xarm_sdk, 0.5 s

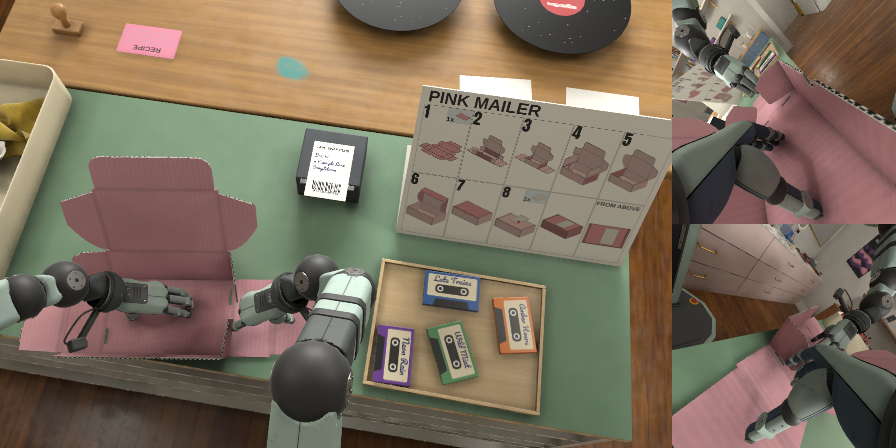R 480 -139 30, -1 3 -100, -16 99 3, 59, tips 12 -10 103, 13 87 104, 5 37 62, -8 34 55. L 499 46 14, 1 -1 -100, -11 99 -1, 81, tips 12 10 103, 18 -88 105, 3 -90 105, -11 -90 103. Base. Camera 224 -263 1100, 38 0 -92, 1 -100 1
right.set_servo_cartesian([480.3, -138.6, 30.2, 178.1, -0.2, -170.5])
right.set_gripper_position(627)
right.move_thumb(12.5, -10.1, 103.4)
right.move_index(13.0, 87.1, 103.5)
right.move_middle(5.0, 36.9, 62.2)
right.move_ring(-8.4, 33.9, 55.4)
left.set_servo_cartesian([499.2, 46.1, 13.9, -179.2, 0.3, -173.7])
left.set_gripper_position(850)
left.move_thumb(12.3, 10.5, 103.0)
left.move_index(17.5, -87.8, 104.7)
left.move_middle(3.2, -89.8, 105.2)
left.move_ring(-10.5, -90.0, 102.6)
base.move(0.0, 0.0, 0.0)

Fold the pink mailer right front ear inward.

right.set_servo_cartesian([480.5, -101.3, 30.0, 180.0, -0.2, -160.5])
right.set_gripper_position(604)
right.move_thumb(12.4, -10.2, 103.5)
right.move_index(12.9, 81.0, 105.7)
right.move_middle(5.0, 36.9, 62.1)
right.move_ring(-8.4, 33.9, 55.3)
left.set_servo_cartesian([499.0, 46.9, 11.5, -179.8, 0.1, -173.6])
left.move_index(17.6, -89.2, 103.9)
left.move_middle(2.9, -89.0, 105.8)
base.move(0.1, 0.0, 0.0)
